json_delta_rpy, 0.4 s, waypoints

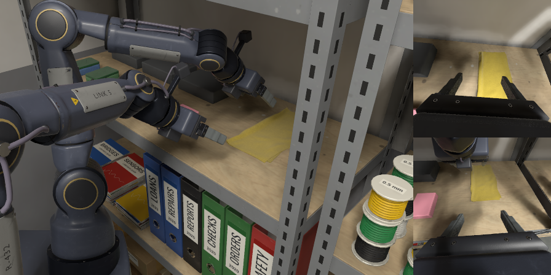R 336 259 1043, 61 48 -64, 68 -73 10, 85. L 467 428 1048, 54 46 -71, 68 -73 4, 90. Camera 332 -462 1485, 1 85 -53, 100 0 1

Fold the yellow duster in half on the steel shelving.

{"right": {"position": {"x": -14.7, "y": -32.0, "z": 7.2}, "rotation": {"roll": 4.0, "pitch": 4.0, "yaw": 0.2}, "grip": 0.82}, "left": {"position": {"x": -8.2, "y": -8.8, "z": 2.7}, "rotation": {"roll": 1.5, "pitch": 2.0, "yaw": 0.5}}}
